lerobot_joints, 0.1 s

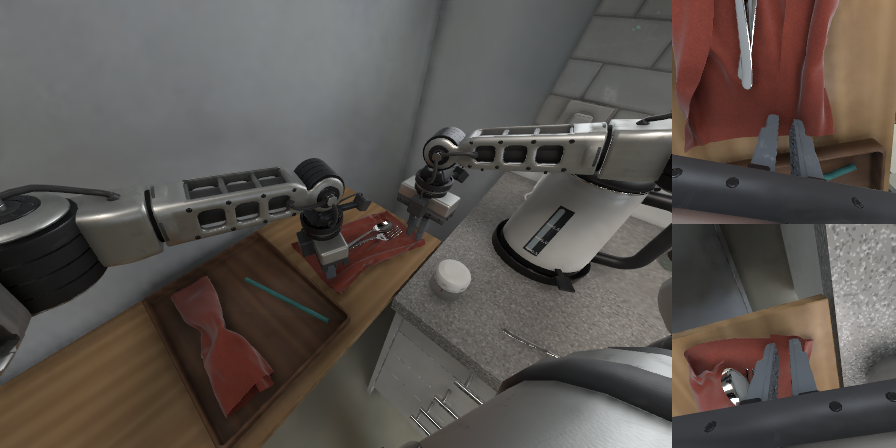R joints 89 68 -107 100 -90 72 -80, 416 -352 20, -2 5 -100, -93 -37 0, 13. L joints 81 -8 -98 74 -96 79 -8, 395 -126 23, -1 -5 -100, -100 1 1, 14. Torso joints 479. Base. Head -22 45. Camera 116 -31 445, 66 -27 -71, -37 -93 0
{"right_j1.pos": 89.0, "right_j2.pos": 68.4, "right_j3.pos": -106.7, "right_j4.pos": 100.3, "right_j5.pos": -90.5, "right_j6.pos": 72.1, "right_j7.pos": -80.2, "right_grip.pos": 12, "left_j1.pos": 81.4, "left_j2.pos": -7.5, "left_j3.pos": -97.6, "left_j4.pos": 73.8, "left_j5.pos": -95.7, "left_j6.pos": 78.8, "left_j7.pos": -8.3, "left_grip.pos": 12, "t1.pos": 479.0, "forward.pos": 0.0, "left.pos": 0.0, "turn_left.pos": 0.0, "pan.pos": -22.0, "tilt.pos": 45.0}

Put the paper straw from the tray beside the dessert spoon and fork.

{"right_j1.pos": 90.5, "right_j2.pos": 68.7, "right_j3.pos": -105.7, "right_j4.pos": 101.3, "right_j5.pos": -89.7, "right_j6.pos": 74.3, "right_j7.pos": -79.0, "right_grip.pos": 15, "left_j1.pos": 83.3, "left_j2.pos": -5.6, "left_j3.pos": -96.2, "left_j4.pos": 76.2, "left_j5.pos": -94.2, "left_j6.pos": 80.1, "left_j7.pos": -11.7, "left_grip.pos": 16, "t1.pos": 479.1, "forward.pos": 0.1, "left.pos": 0.0, "turn_left.pos": 0.0, "pan.pos": -22.0, "tilt.pos": 45.0}
